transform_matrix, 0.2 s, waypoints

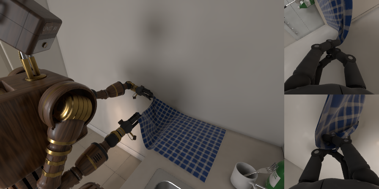R 447 -261 1023, 98 -10 18, 20 55 -81, 0, tips 0 10 139, 23 -14 139, 0 19 151, -23 -13 139. L 725 -187 1031, 12 -95 -27, 48 30 -82, 0, tips 0 -2 141, 23 13 140, 0 -14 150, -23 12 140. Camera -137 -731 1569, 72 53 -45, 59 -81 -2
right matrix: 0.017 0.204 0.979 0.447 -0.827 0.553 -0.101 -0.261 -0.562 -0.808 0.178 1.023; gripper: 0.000; thumb: 0.000 0.010 0.139; index: 0.023 -0.014 0.139; middle: 0.000 0.019 0.151; ring: -0.023 -0.013 0.139
left matrix: -0.869 0.479 0.125 0.725 0.029 0.300 -0.953 -0.187 -0.494 -0.825 -0.274 1.031; gripper: 0.000; thumb: 0.000 -0.002 0.141; index: 0.023 0.013 0.140; middle: 0.000 -0.014 0.150; ring: -0.023 0.012 0.140

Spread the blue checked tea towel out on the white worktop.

right matrix: 0.017 0.203 0.979 0.446 -0.827 0.553 -0.100 -0.261 -0.562 -0.808 0.178 1.038; thumb: 0.000 0.022 0.130; index: 0.023 -0.013 0.139; middle: 0.000 -0.012 0.138
left matrix: -0.868 0.480 0.125 0.725 0.029 0.301 -0.953 -0.187 -0.495 -0.824 -0.275 1.031; thumb: 0.000 -0.018 0.130; middle: 0.000 0.011 0.139; ring: -0.023 0.013 0.140
